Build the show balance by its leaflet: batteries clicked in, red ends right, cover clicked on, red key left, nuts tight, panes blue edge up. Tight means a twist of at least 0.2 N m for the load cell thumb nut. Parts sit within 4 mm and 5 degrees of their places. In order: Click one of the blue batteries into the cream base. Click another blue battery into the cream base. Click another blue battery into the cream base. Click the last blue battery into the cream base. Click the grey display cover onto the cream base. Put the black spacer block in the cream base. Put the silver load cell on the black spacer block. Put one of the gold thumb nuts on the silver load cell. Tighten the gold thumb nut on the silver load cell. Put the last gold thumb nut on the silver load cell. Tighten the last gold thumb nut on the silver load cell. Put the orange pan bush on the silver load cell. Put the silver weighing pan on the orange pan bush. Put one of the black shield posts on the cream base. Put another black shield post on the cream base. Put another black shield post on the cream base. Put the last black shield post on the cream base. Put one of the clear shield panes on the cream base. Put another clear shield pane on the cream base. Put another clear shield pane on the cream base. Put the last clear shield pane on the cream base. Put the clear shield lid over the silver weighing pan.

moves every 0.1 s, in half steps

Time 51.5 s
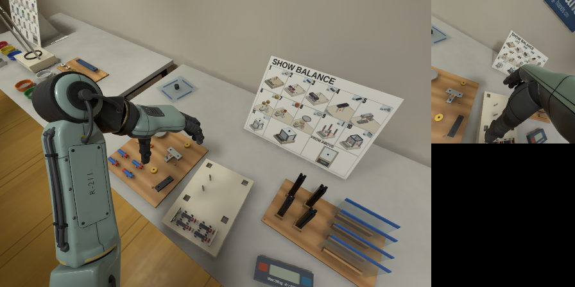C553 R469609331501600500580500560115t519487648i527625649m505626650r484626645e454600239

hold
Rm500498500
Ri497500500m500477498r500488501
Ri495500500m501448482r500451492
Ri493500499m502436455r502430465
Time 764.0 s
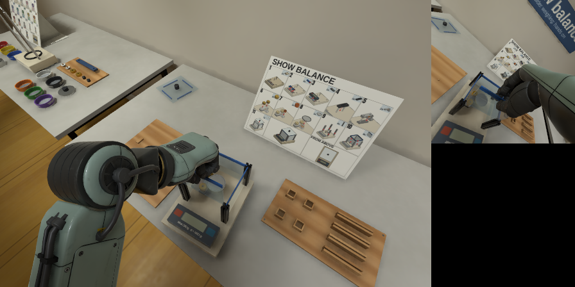C553 R489607308514599502557490582000t520547648i532563650m508565650r487552567e459582199

hold
R501500498
R501502498
hold
R500502500
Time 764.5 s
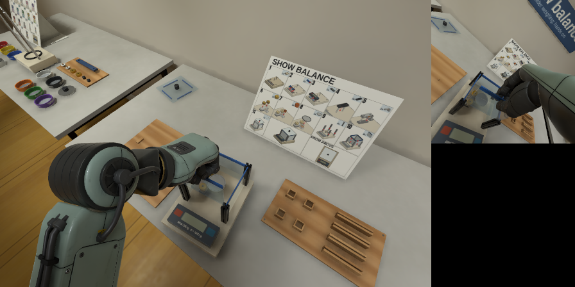C553 R489607308514599502557490582000t520547648i532563650m508565650r487552567e459582199

R500502500
R500502500
R500502500
R500502500
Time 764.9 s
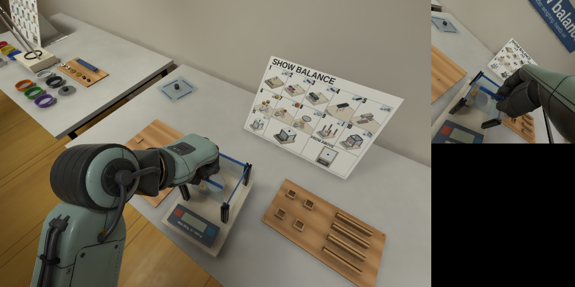C553 R489608308514599502557490582000t520547648i532563650m508565650r487552567e459582199

R500502500
R500502500
R500502500
hold
hold
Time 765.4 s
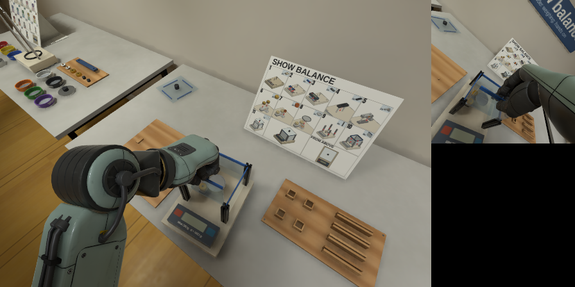C553 R489608308514599502557490582000t520547648i532563650m508565650r487552567e459582199

hold
R497500501
R496500502
Rt505518493m499491495
hold
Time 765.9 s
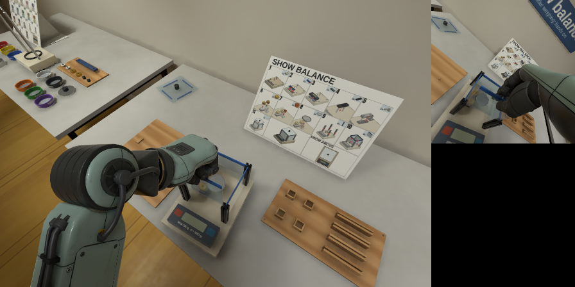C553 R489608308514599502557490582000t520547648i532563650m508565650r487552567e459582199

R499500502
hold
hold
hold
R500498500500498500500
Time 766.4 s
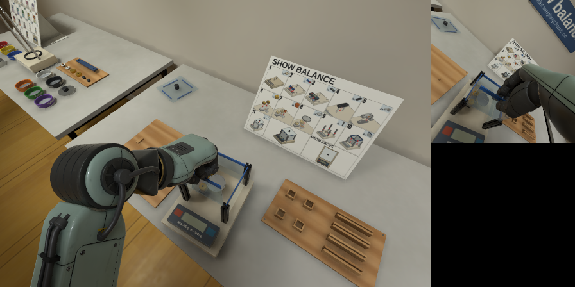C553 R489608308514599502557490582000t520547648i532563650m508565650r487552567e459582199

R499498502
R499500502500498500500
hold
hold
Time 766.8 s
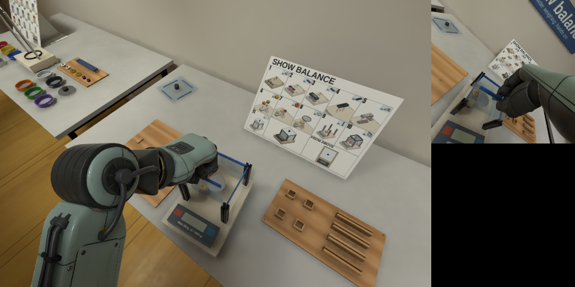C553 R489608309514599502556490582000t520547648i532563650m508565650r487552567e459582199

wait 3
R498498499
R497498501
R497500501
hold
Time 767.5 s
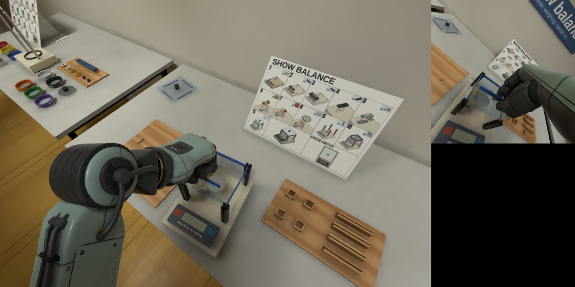C553 R488608309514599502556490582000t520547648i532563650m508565650r487552567e459582199

R500502500
R500502500
R500502500
R500502500
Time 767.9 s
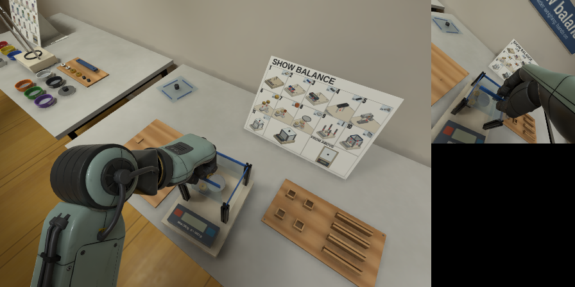C553 R488609309514599502556490582000t520547648i532563650m508565650r487552567e459582199

R500502500
R500502500
R500502500
R500502500
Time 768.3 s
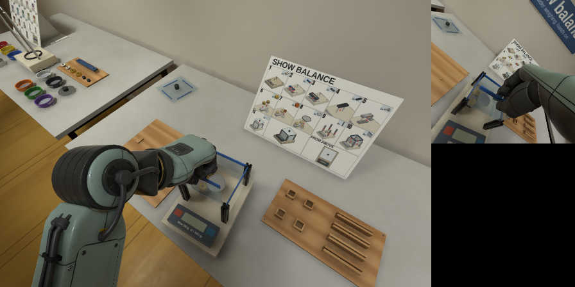C553 R488609309514599502556490582000t520547648i532563650m508565650r487552567e459582199

R500502500
R501502498
hold
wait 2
R500502500
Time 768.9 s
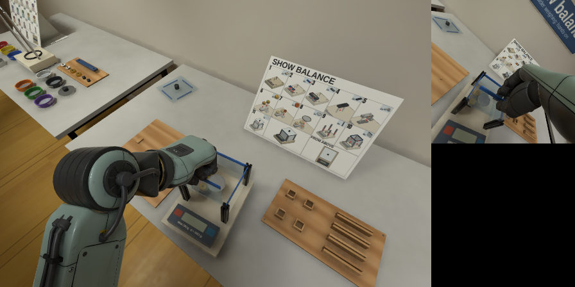C553 R488610308514599502556490582000t520547648i532563650m508565650r487552567e459582199

R501506498501498503500
R504508498502498504500
R504510498
R504510498501500503500
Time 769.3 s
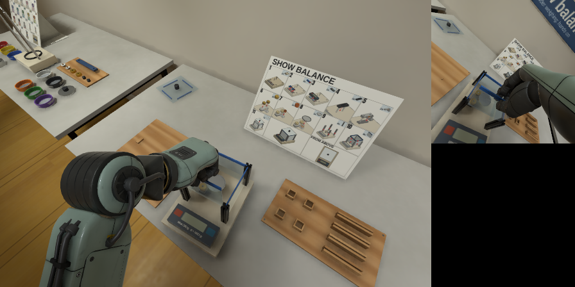C553 R489611308513599503555490583000t520547648i532563650m508565650r487552567e458582197

R504510498502500504500
R504510498
R504510498501500503500
R504510498501500503500
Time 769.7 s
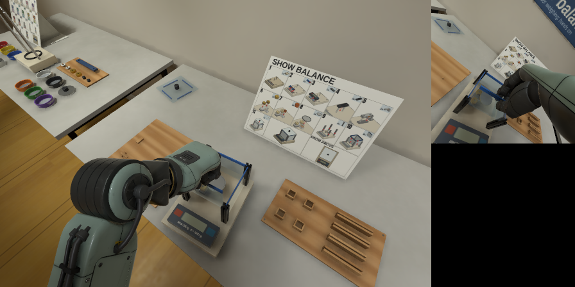C553 R489614308510599504555491583000t520547648i532563650m508565650r487552567e458582196

R503510499
R500510500
R500510500
R501510498
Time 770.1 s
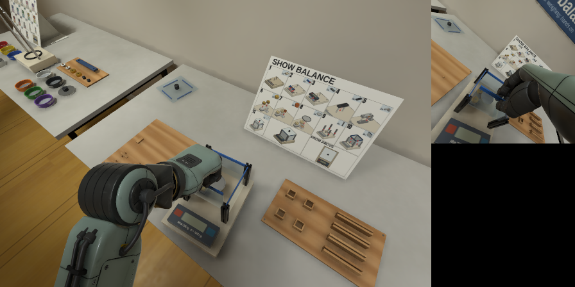C553 R490616308510599504555491583000t520547648i532563650m508565650r487552567e458582195

R501510498
R500512500
R500512500
R500510500
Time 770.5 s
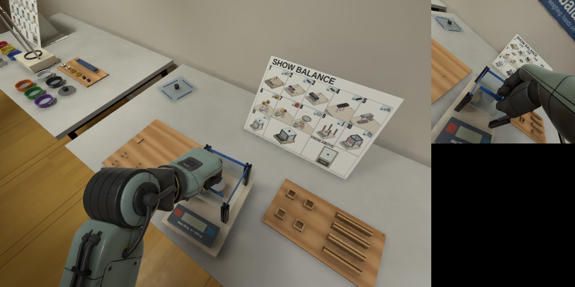C553 R490618308510599504555491583000t520547648i532563650m508565650r487552567e458582195

R500510500
R500510500
R500510500
R500510500
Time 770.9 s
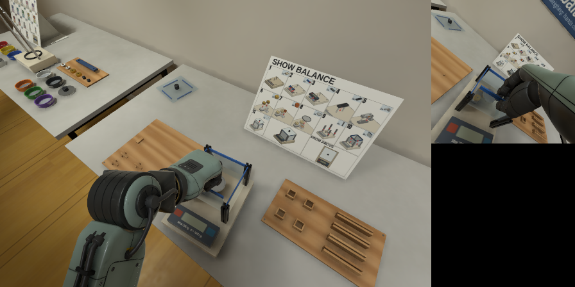C553 R490621308510599504555491583000t520547648i532563650m508565650r487552567e458582194

R498510499
R498510499
R500510500
R500512500
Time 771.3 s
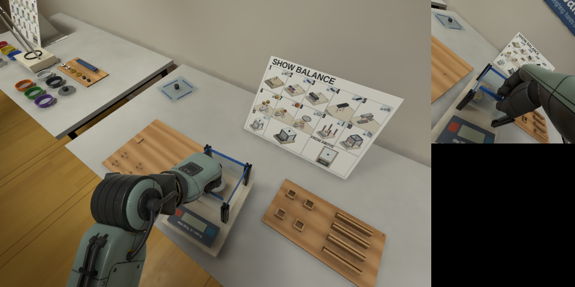C553 R490623308510599504555491583000t520547648i532563650m508565650r487552567e458582194

R501512498
R501510498
R500510500
R500510500
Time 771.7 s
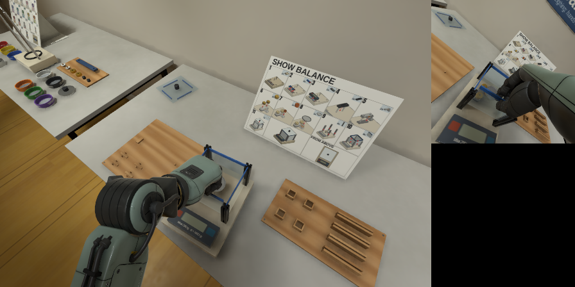C553 R490626308510599504555491583000t520547648i532563650m508565650r487552567e458582193

R500510500
R502510501
R502510501
R500510500
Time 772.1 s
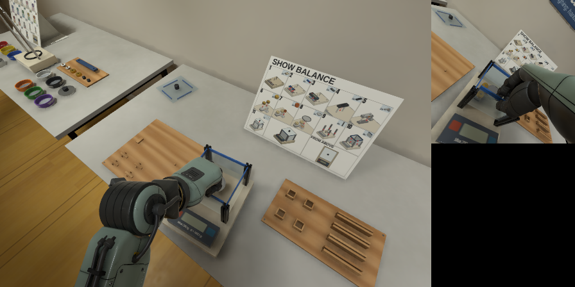C553 R490628308510599504555491583000t520547648i532563650m508565650r487552567e458582193

R500510500
R500510500
R500510500
R500510500
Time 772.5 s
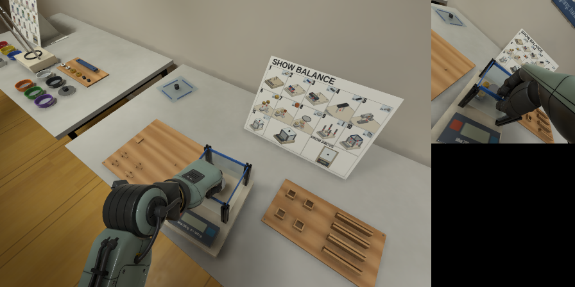C553 R490631308510599504555491583000t520547648i532563650m508565650r487552567e458582193

R500510500
R500510500
R500510500
R500508500
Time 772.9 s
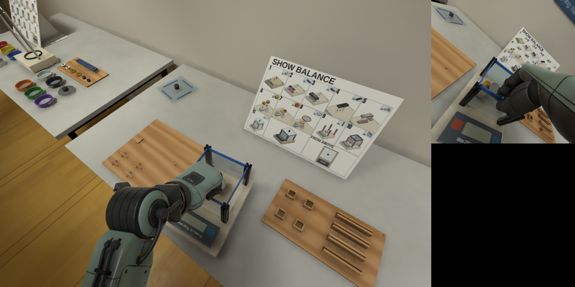C553 R490633308510599504555491583000t520547648i532563650m508565650r487552567e458582193

R500506500
R500504500
R500504500
R500504500
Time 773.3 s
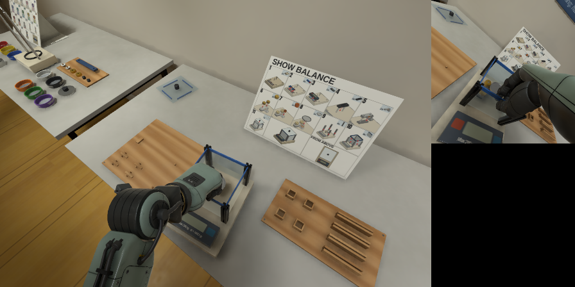C553 R490634308510599504555491583000t520547648i532563650m508565650r487552567e458582193

R500504500
R500504500
hold
R498504499
hold
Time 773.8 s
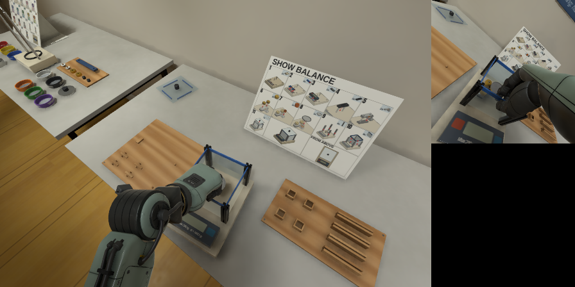C553 R490635308510599505555491583000t520547648i532563650m508565650r487552567e458582193

R500500500
hold
hold
hold
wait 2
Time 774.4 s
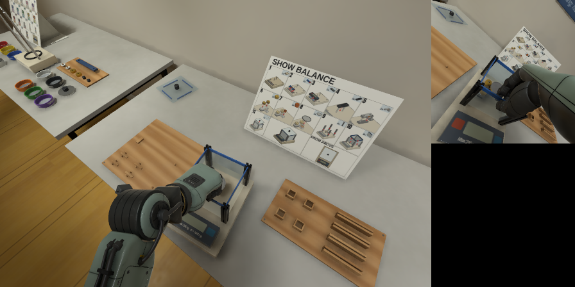C553 R490635308510599504555491583000t520547648i532563650m508565650r487552567e458582193

Rt503517494i497491497m499492496
Rt501508498i498496499m500497499
Rt500499500i500500499m501500500
Ri501500500m500501500
Ri501501500
Rt501500500i500501500m499501500
Rt500498500i499502500m500502500
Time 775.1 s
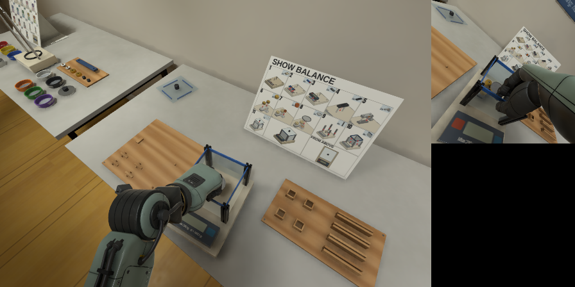C553 R490635308510599504555491583001t520545649i532565650m508566650r487552567e458582193

Rt500494500i500508500m500506500r500499502
Rt500491500i499509500m500508500r500498506
Rt500494500m500506500r500497509
Rt500498500r500498508
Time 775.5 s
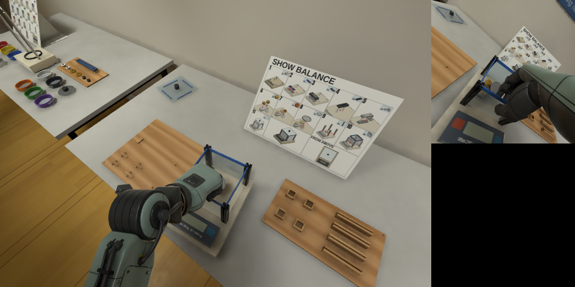C553 R490635308510599504555491583017t520537649i531573650m508574650r487549573e458582193

Rr500499506
Rr500500504
hold
hold
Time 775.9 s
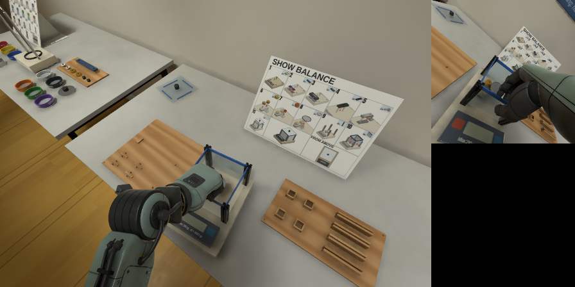C553 R490635308510599504555491583017t520538649i531574650m508574650r487548579e458582193

hold
R500496500
R500492500
R500486500
R500480500
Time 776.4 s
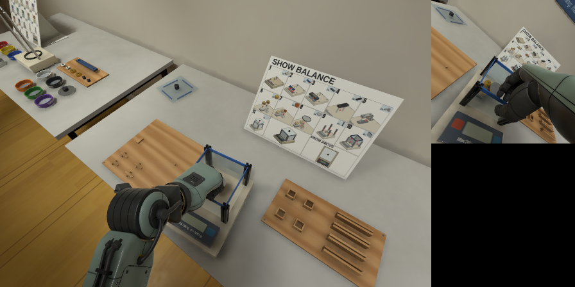C553 R490633308510599504555491583017t520538649i531574650m508574650r487548579e458582193

R500472500
R500468500
R500466500
R500468500
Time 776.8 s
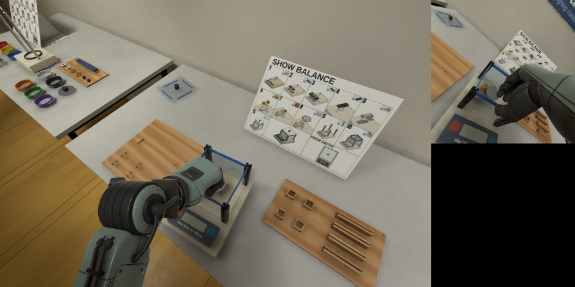C553 R490627308510599505555491583017t520538649i531574650m508574650r487548579e458582193

R500470500
R500474500
R500480500
R500484500
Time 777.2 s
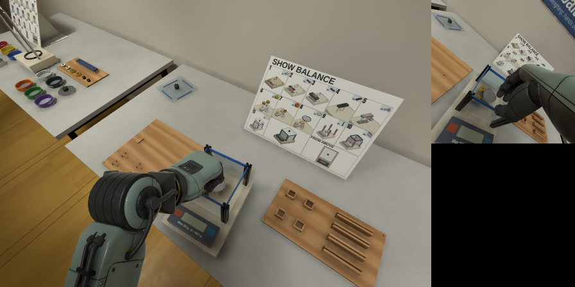C553 R490621308510599505555491583017t520538649i531574650m508574650r487548579e458582194

hold
hold
hold
R499500509499498502500t499497500i500504500m500504500
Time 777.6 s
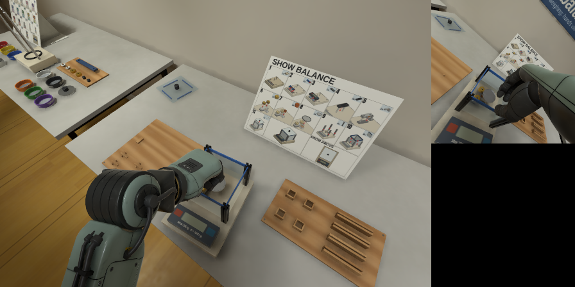C553 R490620308510599504555491583017t520538649i531574650m508574650r487548579e458582194

R496498521t499493500i500507500m500507500
R494496532499498502500t500490500i500510500m500510500
R492496542499496502500t500489500i500510500m500510500
R487496553499494502500
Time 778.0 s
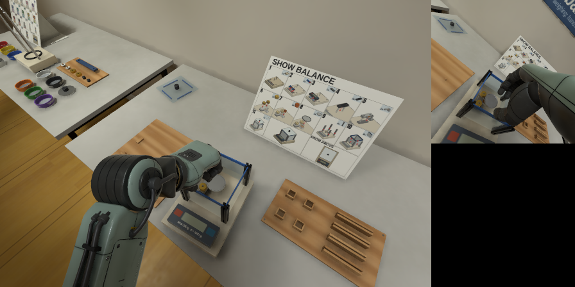C553 R488619314508600504554492584037t519528649i531584650m508585650r487548579e459582201

R486494562501494503500t500496500
R487492565500494504500
R487492565498494503500
R487492565498494503500
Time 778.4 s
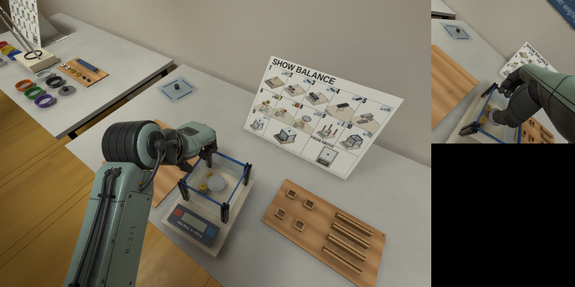C553 R485618329506600503550495587044t519524649i531587650m508588650r487548579e461580215

R488494563500494504500
R488492563501494503500
R487490565501496503500
R485492564500496504500
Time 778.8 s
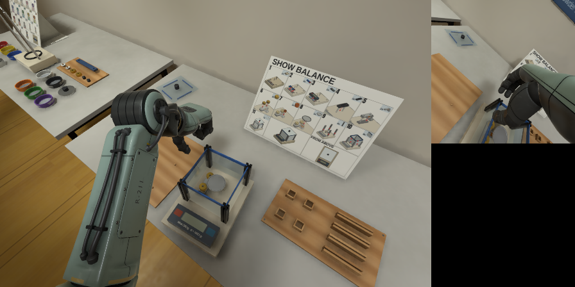C553 R483617341504600502547497588044t519524649i531588650m508588650r487548579e462577229

R486494562498494503500
R489494555499494502500
R490494546501496503500
R493496533
